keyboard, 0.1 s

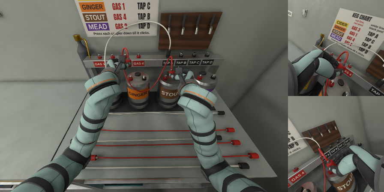R 120 253 379, -51 34 79, 84 -2 55, 13, tips 14 26 103, 19 52 105, 4 52 104. L -76 217 406, 59 30 75, 77 8 -63, 10, tips 16 -28 104, 15 -53 105, 4 -50 104. Base. Head 0 32. Camera 532, -1 71 70, 100 1 0

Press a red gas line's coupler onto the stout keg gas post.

R> a2 e1 j1 x13 L> d5 r5 w2 q1 l1 x10 thumb -2 1 1 middle 0 1 0
